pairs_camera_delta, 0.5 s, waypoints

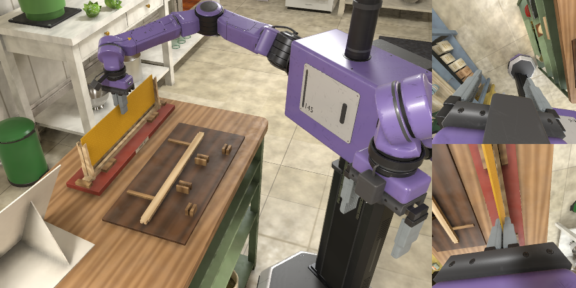R -314 -117 1421, 2 80 60, -93 -20 30, 7. L 243 124 655, 2 80 60, -51 -51 69, 94. Base. Camera 899, -2 -80 -60

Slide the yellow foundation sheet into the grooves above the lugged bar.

R: position x=+2 y=+13 z=+9 rotation rx=+0.0 ry=+0.1 rz=+0.0 grip=-7 | L: position x=+0 y=+0 z=+0 | base forward=+0 left=+0 turn_left=+0.0
